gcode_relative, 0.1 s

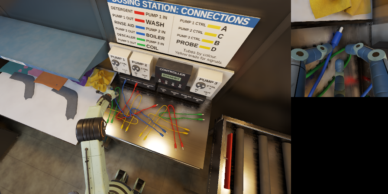R 638 362 931, 68 30 -67, 69 -56 45, 28, tips 0 -24 147, 18 10 146, -18 11 147. Base. Camera 199 -141 1909, 44 20 -88, 38 -93 -2

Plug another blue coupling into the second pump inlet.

G91 G1 X2.6 Y4.6 Z1.4 A0.1 B1.7 C3.7 S27.2
